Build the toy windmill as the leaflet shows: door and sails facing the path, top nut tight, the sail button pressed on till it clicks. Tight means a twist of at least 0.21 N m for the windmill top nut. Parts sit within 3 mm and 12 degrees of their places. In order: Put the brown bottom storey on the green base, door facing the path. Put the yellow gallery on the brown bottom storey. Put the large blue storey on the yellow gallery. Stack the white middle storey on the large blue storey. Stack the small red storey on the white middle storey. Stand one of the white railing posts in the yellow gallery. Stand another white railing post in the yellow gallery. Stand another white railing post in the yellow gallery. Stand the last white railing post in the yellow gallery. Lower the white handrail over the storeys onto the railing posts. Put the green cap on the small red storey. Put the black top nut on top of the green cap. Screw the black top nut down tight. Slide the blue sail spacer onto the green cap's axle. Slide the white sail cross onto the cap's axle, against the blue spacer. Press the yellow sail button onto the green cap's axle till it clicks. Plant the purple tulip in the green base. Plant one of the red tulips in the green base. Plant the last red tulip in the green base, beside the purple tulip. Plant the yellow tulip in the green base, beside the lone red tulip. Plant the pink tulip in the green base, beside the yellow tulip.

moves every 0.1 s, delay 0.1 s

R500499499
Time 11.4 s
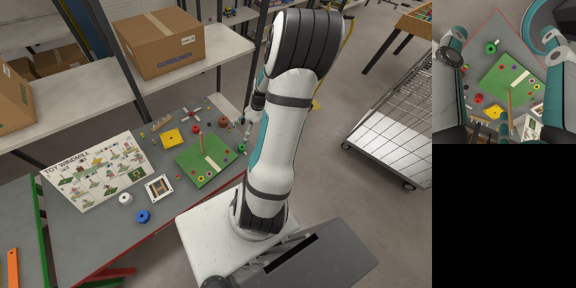C556 R545676394500600500411500454158t500410647i585472647m553573647r447573647l415472647e534539325

R501501502498498499500t500504500i496501500m498497500r502497500l504501500
R503505506496495498500t500507500i493502500m496494500r504494500l507502500
R507511513491491497500t500510500i491503500m494492500r506492500l509503500
R510516520487487495500t500510500i491503500m494492500r506492500l509503500
R511519524485486494500t500508500i490503500m494492500r506492500l509503500
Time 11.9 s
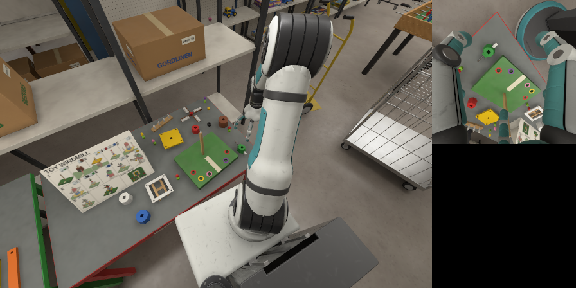C556 R547680398504599490416498446145t500420647i577475647m547565647r453565647l423475647e534543332

R511520524484487494500t500506500i490503500m494492500r506492500l510503500
R510520523484489494500t500505500i490504500m494491500r506491500l510504500
R510518521485491493500t500506500i490504500m494491500r506491500l510504500
R509515517488492494500t500507500i490504500m494491500r506491500l510503500
R506512514490494495500t500507500i489503500m493491500r507491500l511503500
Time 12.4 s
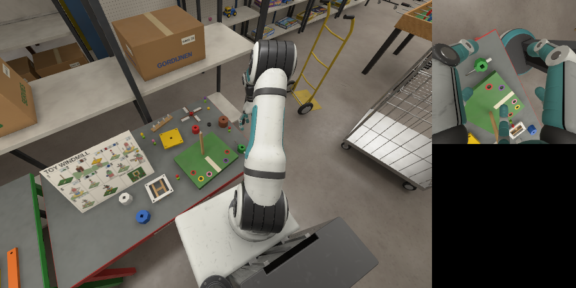C556 R553690409520591464429488431116t500430647i561480647m538552647r462552647l438480647e534564354

R504509509493496496500t500508500i490503500m493491500r507491500l511503500
R503506506496498498500t500508500i496501500m497497500r503497500l504501500
R503503503498499499500t500509500i496501500m497497500r503497500l504502500
Rt500508500
Rt500503500i491503499m495492499r505492499l509503499
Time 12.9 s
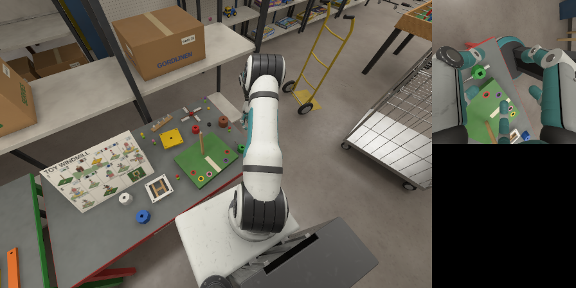C556 R555694414526586456432484429093t500443647i551483647m531543647r469543647l449483647e533577361

Rt500513497i478507494m486481494r514481494l522507494
Rt500502500i499500500m500500499r500500499l501500500
Ri508498501m505507501r495507501l492497501
hold
R500498498
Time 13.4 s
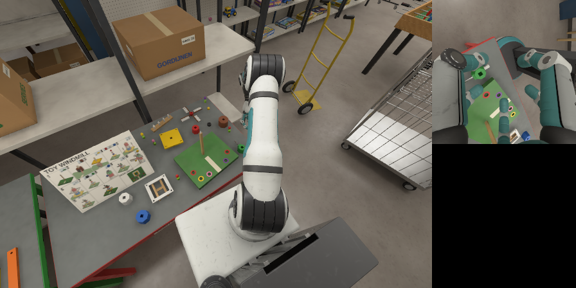C556 R555694414526586456432484429083t500449647i546485646m528539646r472539646l454485646e533577361

Ri502499500
hold
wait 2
B505500502
B513499504
B521498507
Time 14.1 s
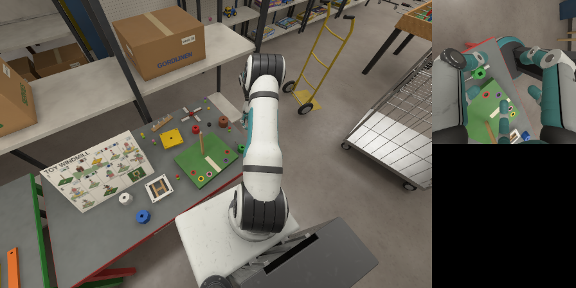C556 R555694414526586456432484429088t500448647i549484646m530542646r470542646l451484646e533577362

B528498509
B535498511
B540498513
B544498514
B546498515
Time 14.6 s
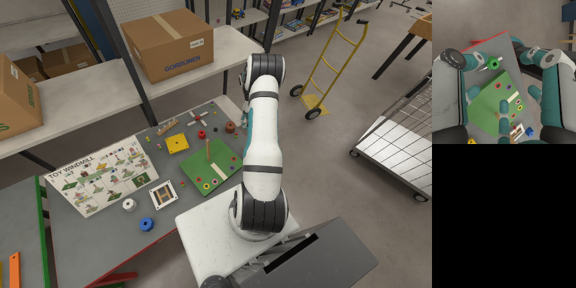C556 R555694414526586456432484429088t500448647i549484646m530542646r470542646l451484646e533577362

B547497516
B546497515
B544498514
B539498513
B534498511
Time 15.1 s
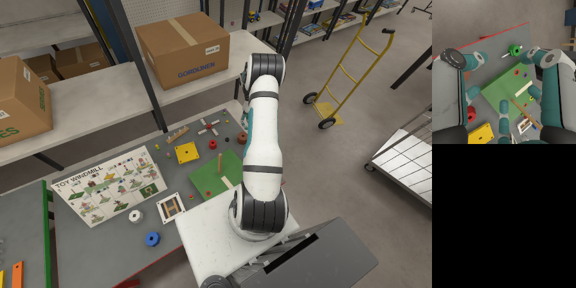C556 R555694413526586456432484429088t500448647i549484646m530542646r470542646l451484646e533577361

B528498509
B520499507
B512499504
hold
hold
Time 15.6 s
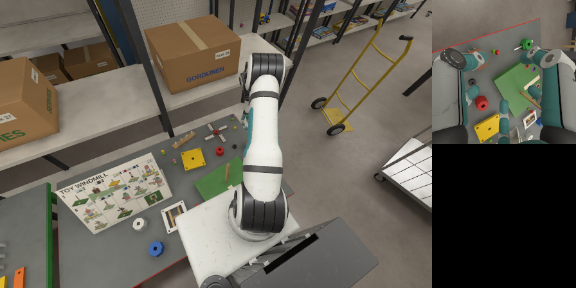C556 R556694413526586456432484429088t500448647i549484646m530542646r470542646l451484646e534576360

hold
hold
hold
hold
R500503499e500505500
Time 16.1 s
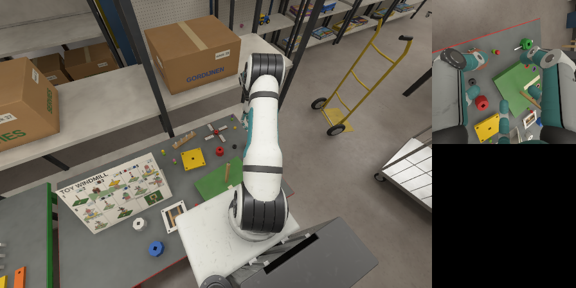C556 R555694414526586456432484429088t500448647i549484646m530542646r470542646l451484646e533577361

R501510498e500512500
R500517498e500519500
R500522499e500523501
R500526499e500525502
R500523499e500523502
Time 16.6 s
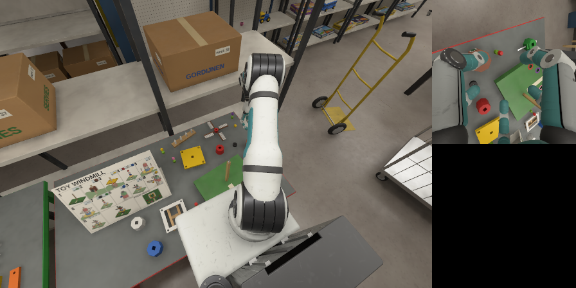C556 R555695413526586456432484429088t500448647i549484646m530542646r470542646l451484646e533577361

R500519499e500521501
R500518499e500520500
R500518499e500520500
R500518499e500520500
R500518499e500521500
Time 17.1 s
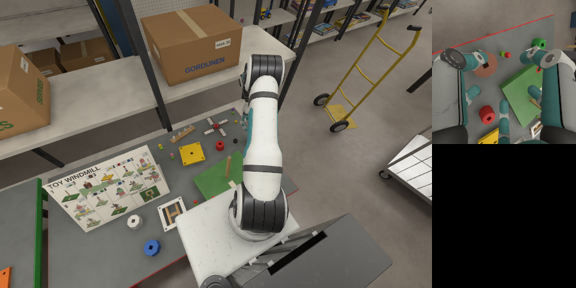C556 R555696413526586456432484429088t500448647i549484646m530542646r470542646l451484646e533578362

R500520499e500522500
R500520499e500522500
R500518499e500520500
R500512499e500516499
R500505499e500509499
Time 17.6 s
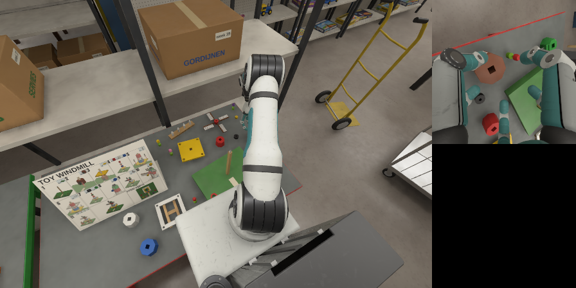C556 R555696413526586456432484429088t500448647i549484646m530542646r470542646l451484646e533577362

hold
hold
hold
hold
R501509499
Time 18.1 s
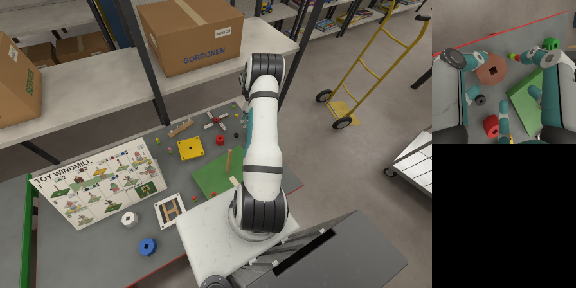C556 R555694414526586456432484429088t500448647i549484646m530542646r470542646l451484646e533577361

R503519499
R502524498
R501524498500499500500
R500523499
R500521499
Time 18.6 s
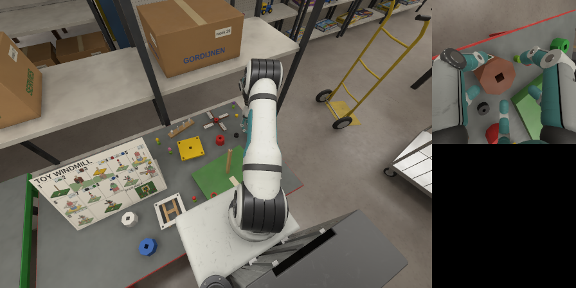C556 R556704413526586456432484428088t500448647i549484646m530542646r470542646l451484646e534583364

R500516498
R500511498
R500506499
Rt500502499i499500500m499499500r501499500l501501500
R500501499t500505499i496501500m497496500r503496500l504501500
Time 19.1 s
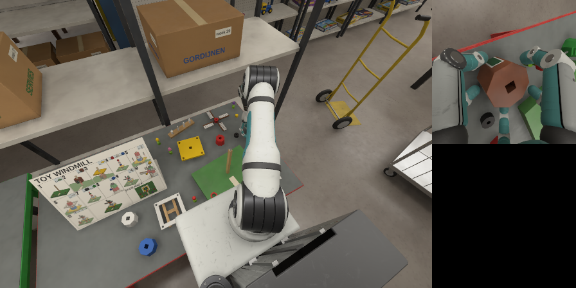C556 R556712413526586456432484428088t500448647i549484646m530542646r470542646l451484646e534589366

Rt500504500l504501500
Rt500507499i490503499m494492499r506492499l509503499
R500500499t500511498i485505497m491487497r509487497l515505497
Rt500511497i484505496m491487496r509487496l515505496
Ri486505496r506491497
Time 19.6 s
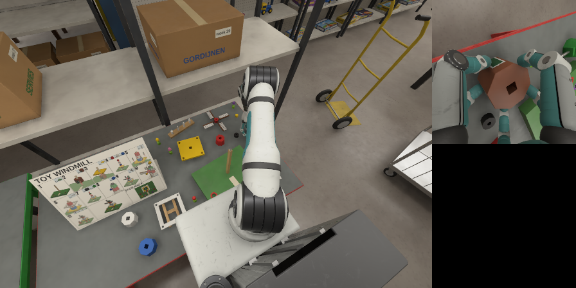C556 R556713413526586456433484428071t500456646i543486646m526536646r475534646l457486646e534589366

Rl514504496
hold
hold
R500493499
R500485499
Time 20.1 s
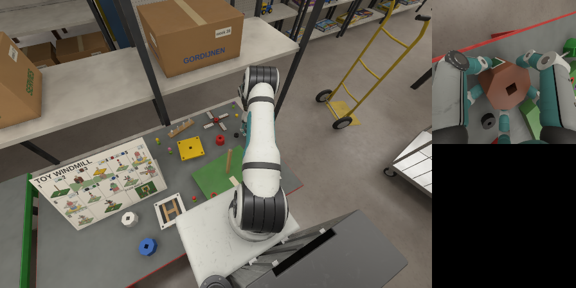C556 R556712413526586456433484428069t500457645i542486646m525535646r476533645l458486646e534589366

R500473498500501499500
R499463496500504499500i490505497m495490497l511504497
R495454489502513500500
R489449478502522500500
R484447470502526500500
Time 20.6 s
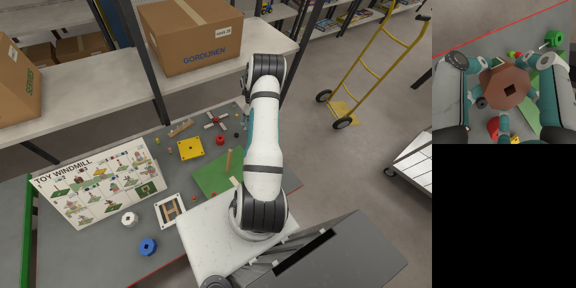C556 R554694410521587455423486437068t500457645i540486645m524534645r476533645l459487645e534577361

R479449466501527500500
R477450464501527500500
R476451462501527501500
R476452460500527501500
R476453459500527501500t500508498i490506497r505490497
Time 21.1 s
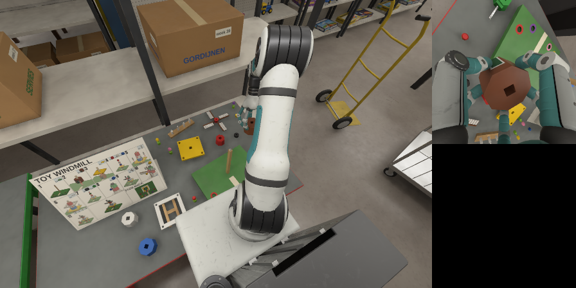C556 R542668391497588453403487481068t500457645i540486645m524534645r476534645l459487645e534552343

R476454459500527501500
R476456458500526501500
R475459458500526502500
R474462459499525502500
R473468457498524502500
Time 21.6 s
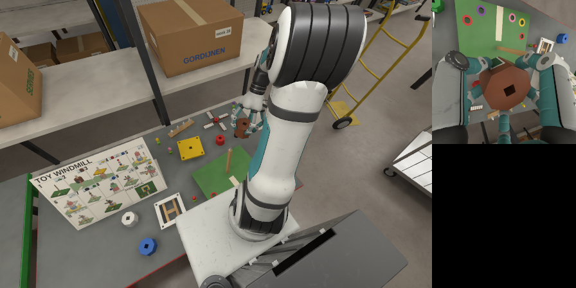C556 R528645370474589462406486530068t500457645i540486645m524534645r476533645l459487645e532533313

R473475456498523502500
R476488462498521501500
R482501472498518501500i491506498m496490498r504490497l512503497
R491511486499511501500
R499514496
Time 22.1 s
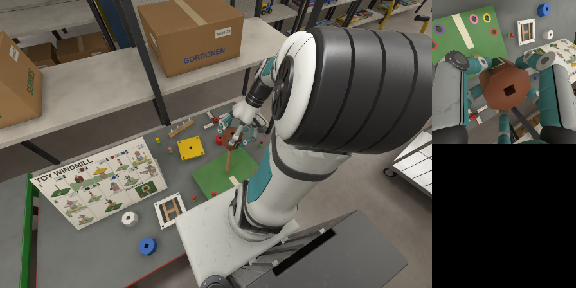C556 R515638352461588473424485563068t500457645i540486645m524534645r476533645l459487645e528528285

R501509501
R501503501
hold
hold
hold
hold
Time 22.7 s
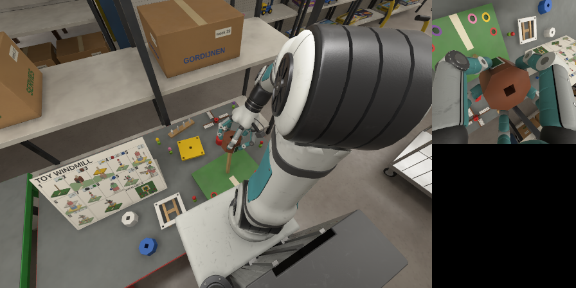C556 R515641351460588473424485564068t500457645i540486646m524534646r476533645l459486645e528528286

hold
R501500500
hold
Rm497489497l511504497
R501499500
hold
R501500500501500499500
R500501500502499496500
R499504499503499494500
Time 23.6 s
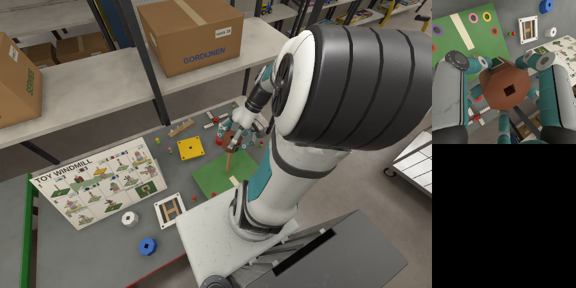C556 R516642351461588474424486564068t500457645i540486646m524534646r476533645l459487645e528528286

R500507499504499494500
R501510499504499496500
R501511499
R500509500500500499500
R500504500
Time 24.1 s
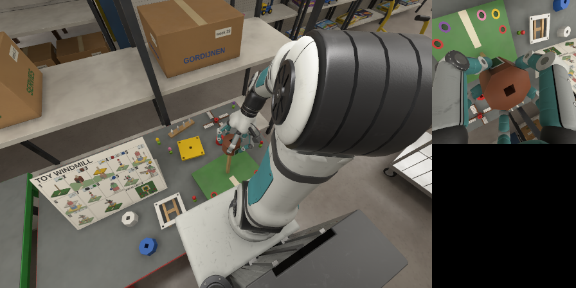C556 R515647351468592478422488562068t500457645i540486646m524534646r476533645l459487645e527528284

hold
R501499500
hold
R501501500t500507498i491505498m498490498r503490497l510504498
R501504500
R501508500i492505498m498492498r503491497l509503498
